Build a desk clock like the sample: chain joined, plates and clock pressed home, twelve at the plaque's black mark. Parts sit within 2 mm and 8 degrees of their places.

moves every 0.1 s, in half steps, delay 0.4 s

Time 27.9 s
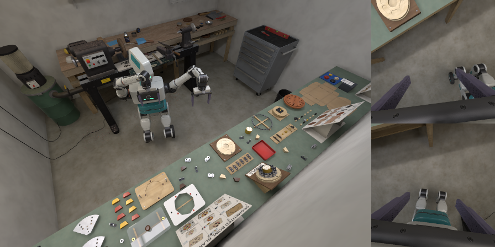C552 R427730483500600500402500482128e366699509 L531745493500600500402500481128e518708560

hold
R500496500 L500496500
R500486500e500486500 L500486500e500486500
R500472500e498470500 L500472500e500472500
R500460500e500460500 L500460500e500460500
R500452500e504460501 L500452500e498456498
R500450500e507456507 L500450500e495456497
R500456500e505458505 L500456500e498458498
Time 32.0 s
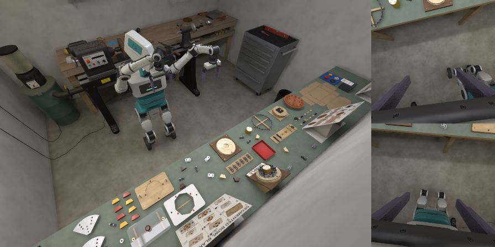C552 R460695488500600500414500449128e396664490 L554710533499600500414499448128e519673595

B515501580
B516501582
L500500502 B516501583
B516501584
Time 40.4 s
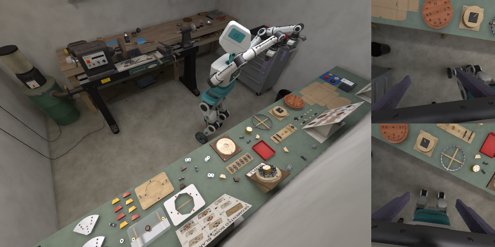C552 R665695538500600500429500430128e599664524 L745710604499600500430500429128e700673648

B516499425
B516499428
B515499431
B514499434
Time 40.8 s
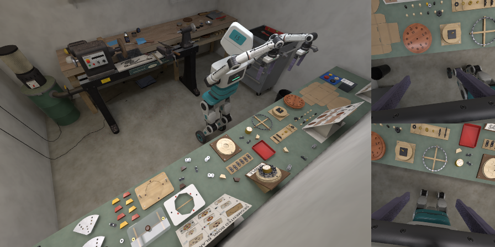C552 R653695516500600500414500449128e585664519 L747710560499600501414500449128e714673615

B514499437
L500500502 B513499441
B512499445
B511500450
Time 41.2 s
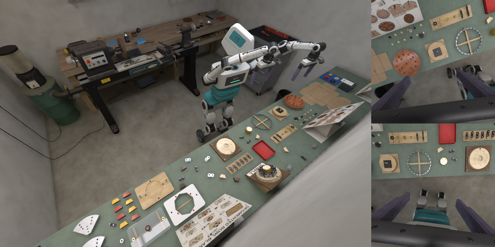C552 R640695501500600500406500467128e576664518 L741710526499600501406500466128e718673591

L500498502 B510500454
B508500459
B507500464
R500500502 B507500469
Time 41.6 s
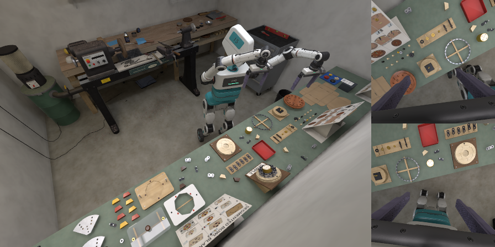C552 R623695489500600500401500487128e563664518 L727710493500600501401500486128e718673559

R502500502 B506500474
B505500479
L502500502 B503500485
L503500504 B502500490
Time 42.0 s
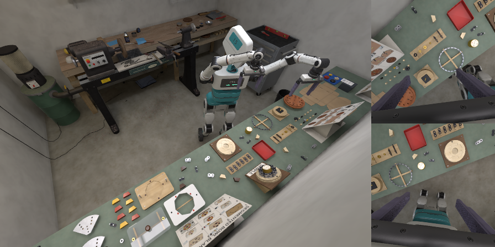C552 R613695484500600500400500499128e556664520 L716710476500600501400500498128e715673542

hold
R502500500
hold
hold
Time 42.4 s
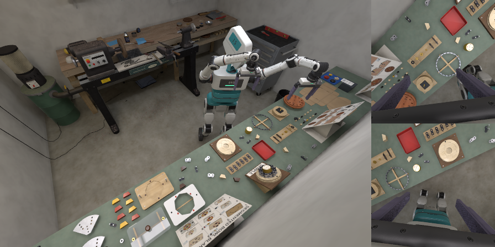C552 R608695482500600500400500504128e554664520 L711710468500600501400500503128e714673536

hold
hold
B507500500
B520500500
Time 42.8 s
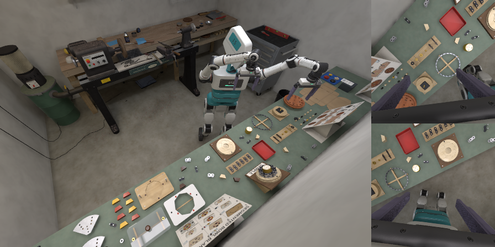C552 R607695482500600500400500505128e554664521 L710710467500600501400500504128e714673535

B535500500
B547500500
B554500500
B555500500
B549500499
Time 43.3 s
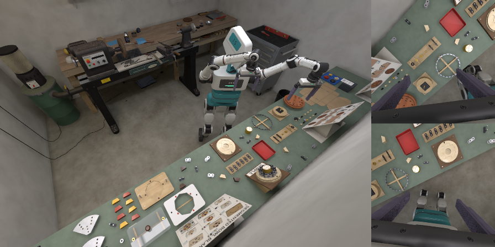C552 R607695477500600500400500505128e554664513 L710710463500600500400500504128e714673528

B539500499
B524500500
B509500501
hold
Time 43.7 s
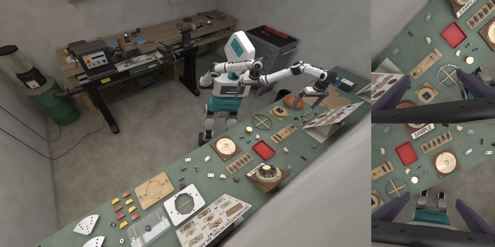C552 R606695456500600500400500505128e553664495 L709710441500600500400500504128e713673510

hold
hold
hold
hold
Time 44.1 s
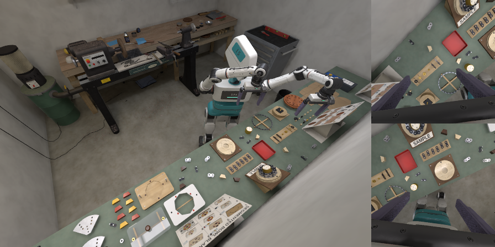C552 R606695443500600501400500505128e552664483 L708710429500600501400500504128e712673498

hold
R502514502500494500460
R506532499500486500460
R508548499500478500460
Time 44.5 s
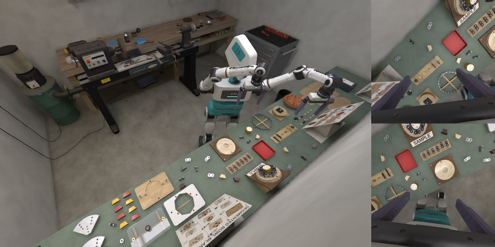C552 R606695444500600500400500505128e552664483 L708710430500600501400500504128e712673498

R510558501500472500460
R510564503500470500460e475510483
R512566500500468500460e479512483
R512568500500468500476e483516480
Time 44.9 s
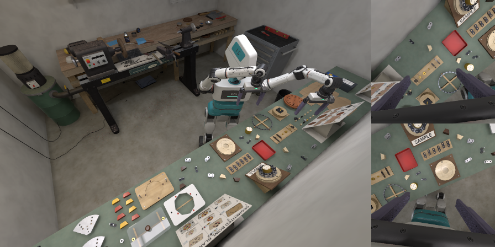C552 R606699444500600500400500500125e550664482 L708710430500600500400500504128e712673498

R512568500500468500500e487518478
R512568500500468500500e489520477
R512568500500470500500e491522477
R512568498500470500500e494524475
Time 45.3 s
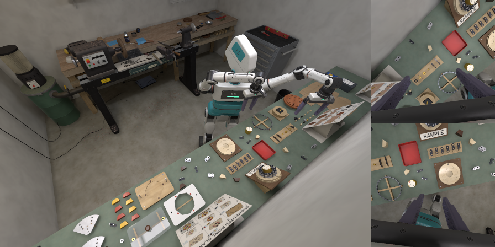C552 R608712444500600500403500477044e545667478 L708710430500600500400500504128e712673498

R512568498500468500500e496524474
R512568498500468498500e499526476
R512568500500468498500e501528478
R514570500500468500500e505530477
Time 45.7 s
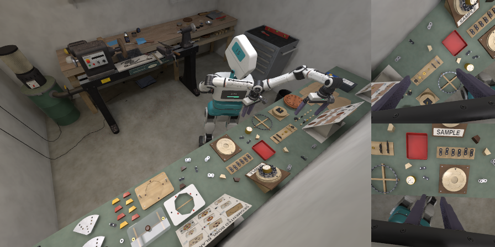C552 R611730444500600500412500452040e543672472 L708710430500600500400500504128e712673498

R514568498500468500500e508530475
R512562498500472500500e507528479
R508554501500476500500e506524483
R506540501500482500500
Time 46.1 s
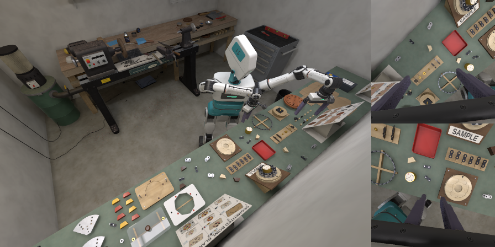C552 R614745444500600500427500432040e543679466 L708710430500600500400500504128e712673498

R506526499500488498500
R502514500
R500504500500498500500
hold
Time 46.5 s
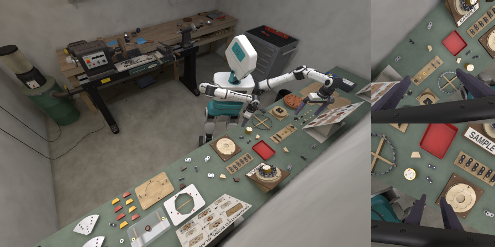C552 R616758444499600500442500418040e545684462 L708710430500600500400500504128e712673498

hold
hold
R502510500500494500500
R506524499500486500500
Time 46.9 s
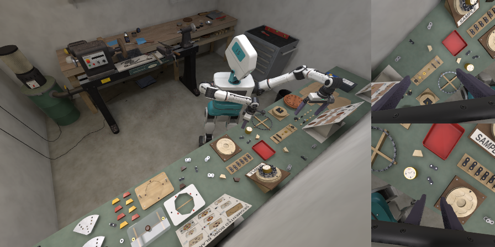C552 R617761444500600500445500416040e545685462 L708710430500600500400500504128e712673498

R510536501500478500500
R510544501500472500500
R510548501500470500500e510524488
R510550501500470500500e512524488
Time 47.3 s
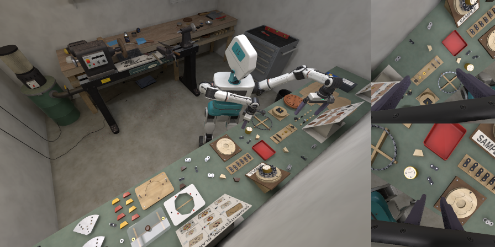C552 R617762444500600500448500414040e545686461 L708710430500600500400500504128e712673498

R510552501500468500500e512528488
R512552500500468500500
R512550498498468500500
R510548501498468498500
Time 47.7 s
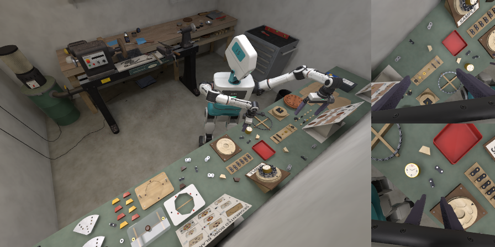C552 R619772444500600501467500405040e547691459 L708710430500600500400500504128e712673498

R508544501500472498500
R508538501500476500500
R508530499500482500500
R504520499500488500500
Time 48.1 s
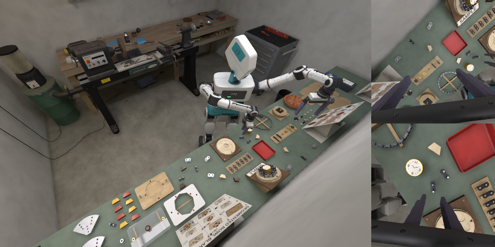C552 R622783444499600500492500400040e550698456 L708710430500600500400500504128e712673498

R502510500500494500500
hold
hold
hold
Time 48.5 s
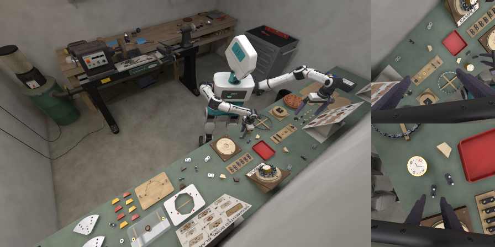C552 R624791444500600500508500400040e552704454 L708710430500600500400500504128e712673498

R500506500500500500486
R502514500500498500500e504500499
R504522501
R504528501
R504530499500498498500
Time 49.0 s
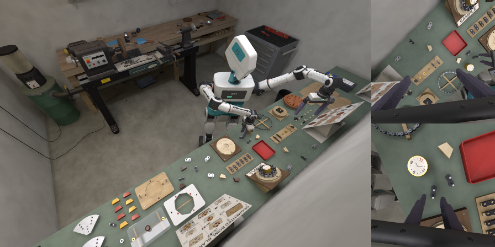C552 R624792444500600500510500400040e553705454 L708710430500600500400500504128e712673498

R504530499
R504530499
R504528499498498500500
R502522500
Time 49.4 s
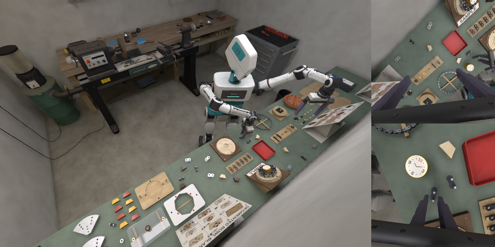C552 R624797444500600501511501401026e554706453 L708710430500600500400500504128e712673498

R502514500
R502506500
hold
hold
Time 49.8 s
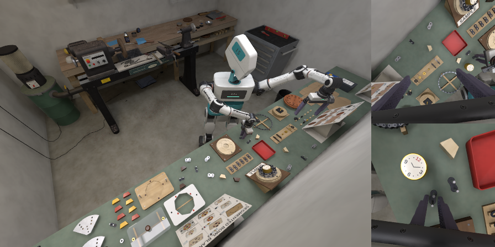C552 R625803444500600500513500401026e555710453 L708710430500600500400500504128e712673498

R500500500500500500494
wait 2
R500500500500500500494
hold
R500500500500500500495
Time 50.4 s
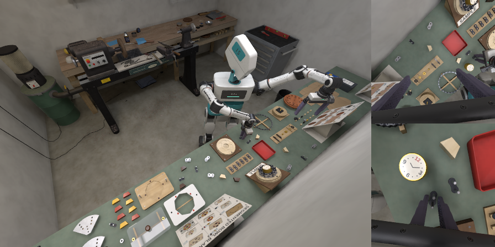C552 R625805444500600500513500401026e556711452 L708710430500600500400500504128e712673498

hold
R500500500500500500497
hold
hold
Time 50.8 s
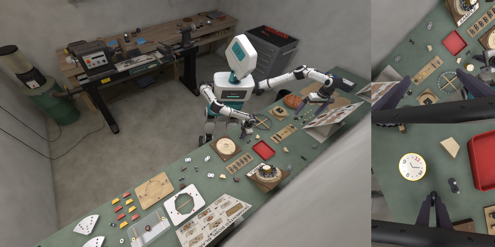C552 R625805444500600500513500401007e556711452 L708710430500600500400500504128e712673498

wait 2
R500486500
R500470500e497480505
R498458500e493472505
R496450499e489472506
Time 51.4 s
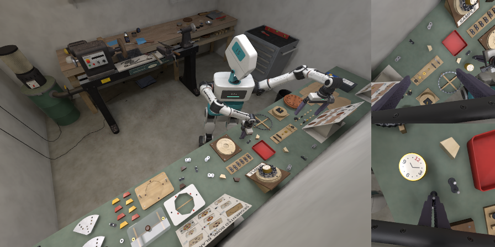C552 R625805444500600500513500401007e556711452 L708710430500600500400500504128e712673498

R489452495e482474505
R479460495502498500500e476478503
R464472491500496500500
R454486488500494500500
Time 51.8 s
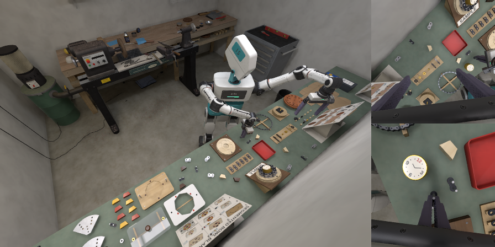C552 R625798444500600499513499401007e554706453 L708710430500600500400500504128e712673498

R445494484500494500500
R439498483502494502500
R439500483502494502500
R439500483500494500500e446496504
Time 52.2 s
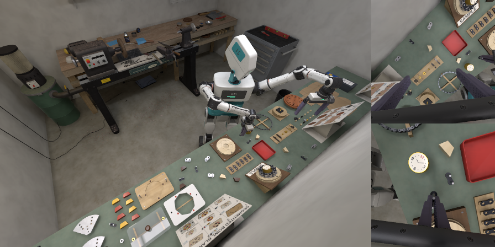C552 R621790443500600500514500401007e549703454 L708710430500600500400500504128e712673498

R439500483500492500500e447494508
R439498483500492502500e449496507
R439500483500494502500e449500509
R439500483500494500500
